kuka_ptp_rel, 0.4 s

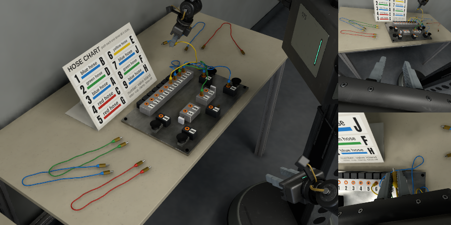R joints 96 65 -108 112 -73 -23 -12, 501 -480 192, 31 -20 -93, -54 -84 0, 13. L joints 129 101 -122 111 -58 44 -132, 385 435 329, 30 -81 -50, -94 -34 0, 40. Torso joints 870. Base. Camera 825 1119 1232, -14 -73 -67, -98 18 1

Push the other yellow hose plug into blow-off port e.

R: PTP_REL {A1 6.80, A2 -13.62, A3 -7.98, A4 2.19, A5 1.39, A6 22.34, A7 3.41}
R: GRIP(0.5)
L: PTP_REL {A1 0.07, A2 0.00, A3 0.16, A4 0.12, A5 -0.10, A6 -0.02, A7 0.18}
SET_torso({t1 -0.9})
